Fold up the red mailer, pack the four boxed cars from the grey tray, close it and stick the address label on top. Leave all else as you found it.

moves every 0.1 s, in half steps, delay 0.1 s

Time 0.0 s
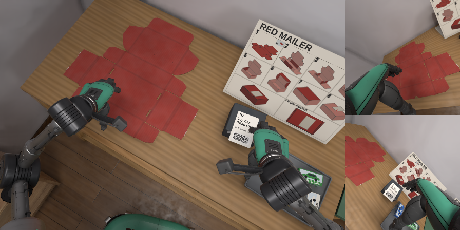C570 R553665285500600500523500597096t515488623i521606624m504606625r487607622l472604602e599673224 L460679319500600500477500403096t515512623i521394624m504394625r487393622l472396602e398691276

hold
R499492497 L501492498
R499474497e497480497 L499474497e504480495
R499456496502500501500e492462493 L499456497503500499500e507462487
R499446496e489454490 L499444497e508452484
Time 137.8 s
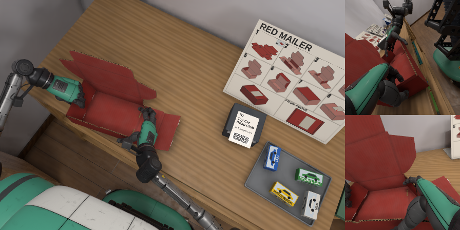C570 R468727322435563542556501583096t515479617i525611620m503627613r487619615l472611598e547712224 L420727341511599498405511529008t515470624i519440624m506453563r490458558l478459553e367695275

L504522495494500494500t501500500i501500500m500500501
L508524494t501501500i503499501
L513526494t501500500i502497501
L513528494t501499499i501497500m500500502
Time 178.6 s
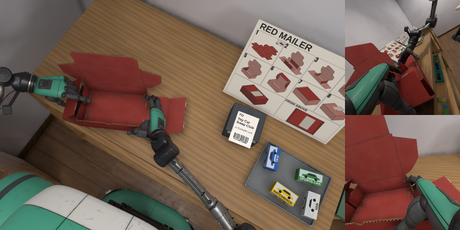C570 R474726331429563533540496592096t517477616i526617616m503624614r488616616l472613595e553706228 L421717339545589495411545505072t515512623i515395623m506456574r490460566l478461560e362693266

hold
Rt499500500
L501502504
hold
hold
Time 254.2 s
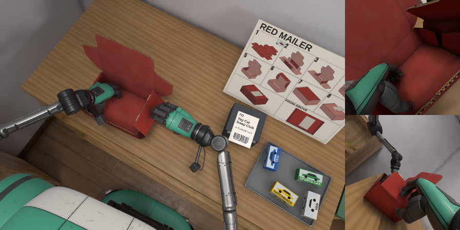C570 R492716326445570545431431523043t515521624i520580624m505577625r487573622l472575609e547712222 L446736345500600500438500421067t513496624i521412625m504414624r487413621l473410609e360678282

R462492523497500497500i500504500
R464498523494502492500i500499501m500499500
R465508519495504485500i501496502
R468516518495504479500i501493502
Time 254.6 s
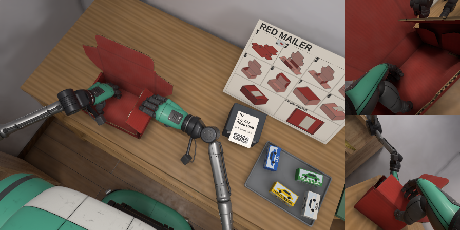C570 R484715330449574543428436525046t515519624i520585624m504575625r487575622l472577610e545711228 L446736345500600500438500421067t514496624i521412625m504414624r487413621l473410609e360678282

R473522516495506473500i501492501
R479522516496506469500i501492500
R490516511497506478500t501507499i500498500m500499500r500499500l500499500
Rt501508499i500499500
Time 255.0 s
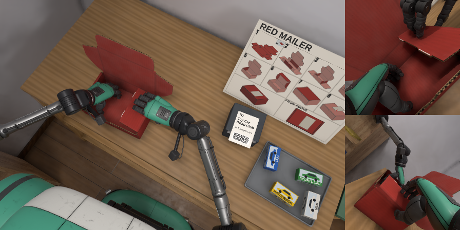C570 R481718332463583542419449529044t515518624i521579625m504575625r487575622l472577610e546708232 L446736345500600500438500421067t514496624i521411625m504414624r487413621l473410609e360678282

Ri499499500m500498500r500498500
Rt501507499m500498500l500499500
hold
hold
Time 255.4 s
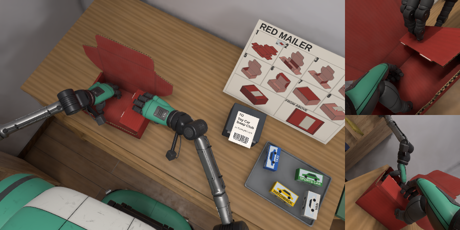C570 R481718332465584543418451530041t515521624i521580626m504573625r487573622l472575610e547708231 L446736345500600500438500421067t513496624i521412625m504414624r487413621l473410609e360678282

hold
hold
R494512506501504485500
R489520507502508471500
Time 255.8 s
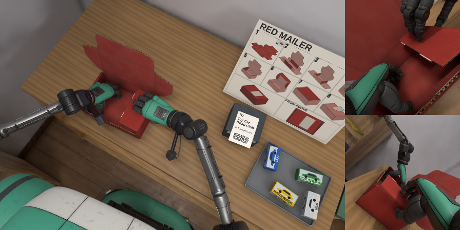C570 R481719332466584543418451530040t515522624i520580626m504573625r487573622l472575610e547708232 L446736345500600500438500421067t513496624i521412625m504414624r487413621l473410609e360678282

R488526509503512463500
R488530509505512463500
R490530509510510465500
R490530509514510467500
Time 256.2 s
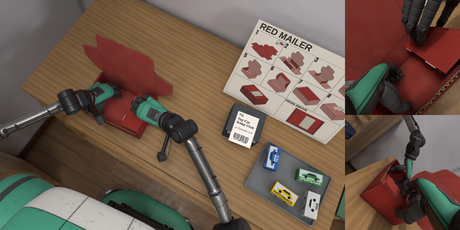C570 R481722333491587548411472535038t515523624i520579625m504573625r487573622l472575610e547707234 L446736345500600501438500421067t513496624i521411625m504414624r487413621l473410609e360678282

R492530510520510469500
R493530508521510471500
R495534507523508472500
R498536506522508474500i501497500m500499500 Lt502496501i500503501
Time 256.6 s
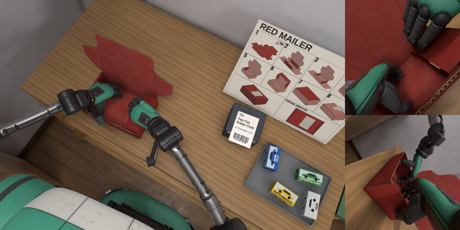C570 R480725333512579560409484539041t515521624i520581625m504573625r487573622l472575610e544710231 L446736345500600501438500421067t513495624i521411625m504414624r487413621l473410609e360678282

R501528509514506484500t501507499m500499500
R504518506t501509499i501497500m500498500r500499500l500499500 Lt502494500
R507516505t502510499i500496500l500498500 Lt502491500i500504500m500500501
R506516502t502510499i500495500m500498500r500498500 Lt502486500i500507500m500502500
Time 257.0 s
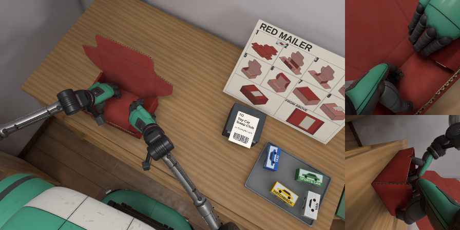C570 R482729334521572566409490541035t514525624i521578625m504571625r487572622l472574609e543711229 L446736345500600501438501421067t513495624i520411625m504414625r487413621l473410609e359678282

R508518503t502510498i500494499m500497499r500498500l500498500 Lt502487500
R508518501t502511498i500494499m500495499r500497500l500497500 Lt502490500i500505500m500501500
R508518503t503511498i500494499m500495499 Lt502492500i500504500
R506516502498500499500t503510498i500494499m500494499r500498500 Lt502493501i500503501m500500501
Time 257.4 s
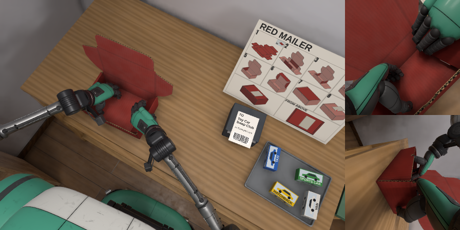C570 R483731333521572566409490540027t514531623i521575625m504570625r487570622l472572610e544712227 L446736345500600501438501421067t513496624i520411625m504414624r487413621l473410609e359677282

R505514504t503510497i500492499m501493498r500498500l500498500 Lt502494501
Rt503511497i500492499m501492498 Lt502495501i500502500m500499501
Rt504512497i500492499r500498500 Lt502496501
Rt504513496i500492498m500492498l501499500
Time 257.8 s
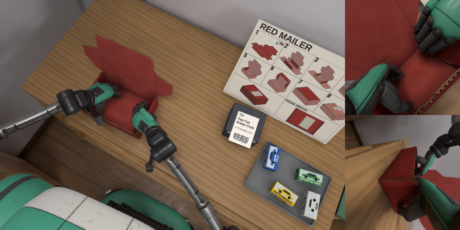C570 R483731333521572566409490540022t514533623i521572625m504568624r487567622l472570610e544712227 L446736345500600501438501421067t513496624i520411625m504414625r487413621l473410609e359677282

Rt504514496i499491499m500492498l501498500
Rt504515495i499491498m500491498r500499500
Rt505516495i499490498 Lt502497501
Rt505518494i500490498m500490497r500499500l500499500
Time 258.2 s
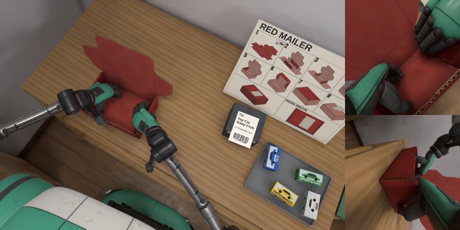C570 R483731333522572566409490540020t513534622i521571625m504567625r487566622l473568610e544712227 L446736345500600501438500421067t513496624i520411625m504414624r487413621l473410609e360678282

hold
Rt506520493i500489498m501490497r500499500
Rt506521492i499488497m501489496r500499500l500499500 Lt502495501
Rt507522491r500498500 Lt502494501i500503501m500499501
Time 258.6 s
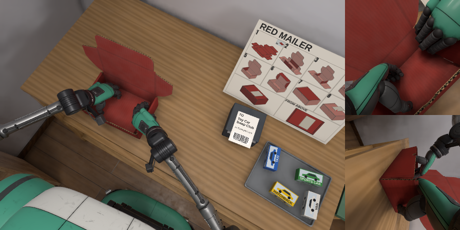C570 R483731333522572566409490540018t513535623i521569625m504566625r487565622l473567610e544712227 L446736345500600500438500421067t514496624i520411625m504414624r487413621l473410609e360678282

Rt507523491i499488497m500488496l500498500 Lt502493500
Rt507524490i500487497 Lt502492500i500504500m500500501
Rt507525489i500487496 Lt502488500i500506500m500501500
Lt502489500
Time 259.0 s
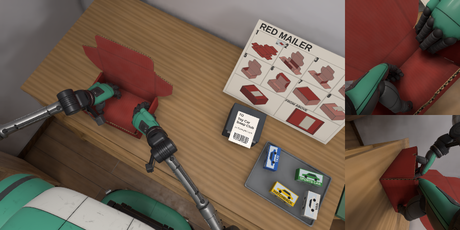C570 R484732333522572566409490541016t513535622i521567625m504565625r487564622l473565610e544712227 L446736345500600501438501421067t513495624i520412625m504414625r487413621l473410609e359678282

Rt508527488m501488495 Lt502491501i500504501m500500501
Lt502493501i501503501
Rt508528487i499487496m501487495 Lt502494501
R499510508t508524490i499489497m500488496 Lt502495500i501502500
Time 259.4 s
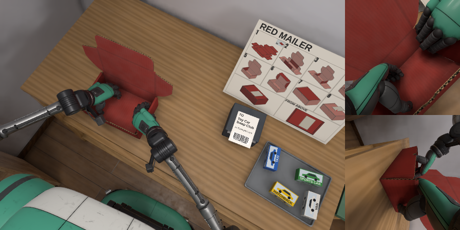C570 R484732333522572566409491541015t513536622i521567624m505565625r487564622l473565610e544712227 L446736345500600501438501421067t513495624i520412626m504414625r487413621l473410609e359677282

R501514509499498502500t508519493i500492498m500490496 Lt502494500
R501520509t507515495i500495499m500492497 Li500503500
R500526511t507513496i500497499m500492497 Li500502500
R500530511t507511497i500498499m500493497 Lt502495501
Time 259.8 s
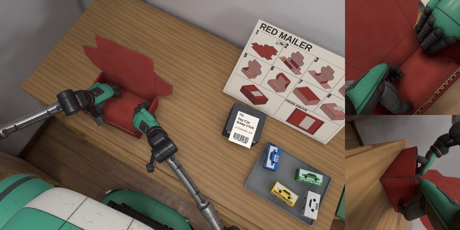C570 R484732333521571567409490540015t514535622i521567625m504564625r487564622l473565610e545712227 L446736345500600501438501421067t513495624i520412625m504414625r487413621l473410609e359678282

R501534509t503511497i500497499m500496499 Lt502496501
Rt502511497i500498500 Lt502497501i501502500
Rt502511497i500499500 Lm500499501
R503532510t503510497m500497499
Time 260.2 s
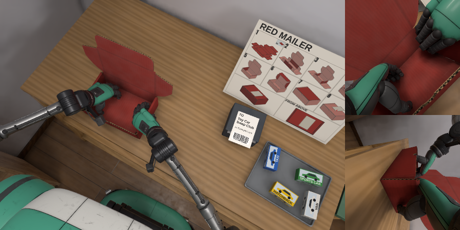C570 R483732333520572566409489540016t513534623i520566624m504564625r487563622l473565610e544712227 L446736345500600501438501421067t513495624i520411625m504414625r487413621l473410609e360678282

hold
hold
Lt502498501
Rt505520493i500494498m500495498
R506532508t506532485i500487496m500491497
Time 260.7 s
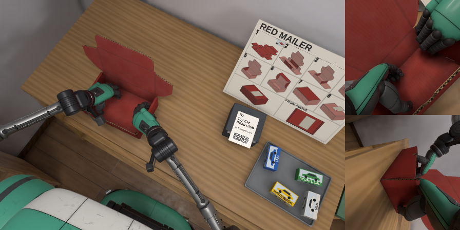C570 R483732333520573565409489540016t512533623i520566624m504563624r487563622l473565610e544712227 L446736345500600501438501421067t513495624i521411625m504413625r487413621l473410609e360678282

R504534508t507535482i500485495m500490496
R504534508501498496500t507536482m501490496r500499500l500499500
R504536508m501491497
R504538508i499489496r500499500 Li500501500
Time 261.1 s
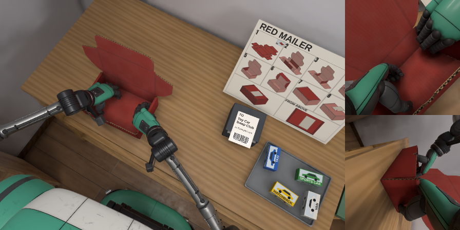C570 R484733333521574564410490542009t512536622i521560623m504560624r487563622l473564610e544712228 L446736345500600501438500421067t513495624i521411625m504413625r487413621l473410609e360678282

R502542507
hold
R503544510i500492497
hold
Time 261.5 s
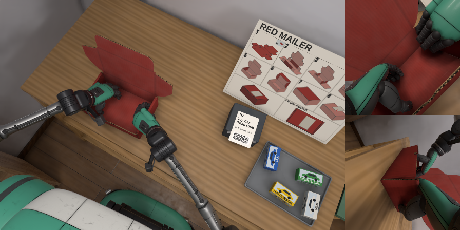C570 R484733333522574563410491543006t511537622i520557622m504558623r487562622l473564610e543712228 L446736345499600501438500421067t513495624i521411625m504413625r487413621l473410609e360678282

hold
hold
hold
hold
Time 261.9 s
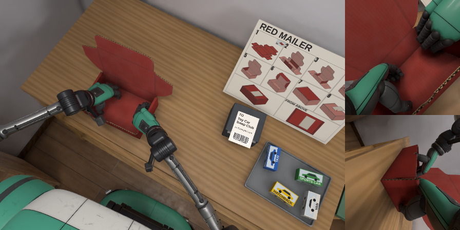C570 R484733333522574563410491543005t511537622i520557622m504557623r487562622l473564610e543712228 L446736345499600501438500421067t513494624i521411625m503413625r487413621l473410609e360678282

Rt508528487i500497498m500497498
R503544510t507523491i500499500m500498499
R503546510t507520492i500501500m500499499
Rt506518494i500502501
R505548510t506517494m500499499
Rt506516495i500502501m500499500
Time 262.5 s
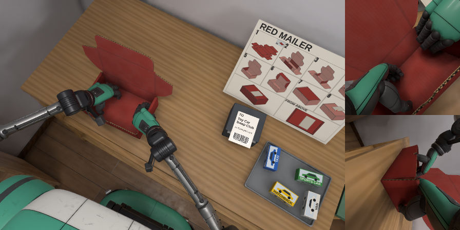C570 R484733333522574563410490542008t511536622i520559623m504558623r487562622l473564610e543712228 L446736345499600501438500421067t513494624i521411625m503413625r487413621l473410609e360678282

Rt506515495
Ri500502500m500499500
Rt506514496
hold
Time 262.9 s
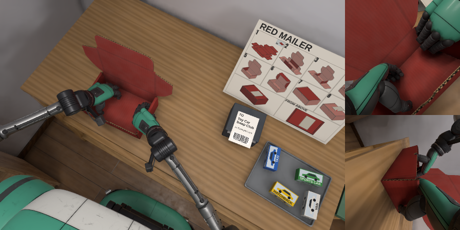C570 R483733333521574564410490542010t510535623i520561623m504559624r487562622l473564610e544712228 L446736345499600501438500421067t513494624i521411625m503413625r487413621l473410609e360678282

Rm500499500
R507544509
hold
Rt507525490i500495498m500497498
Rt509536483i500489496m500494497
Rt509536482i500489496m500493497
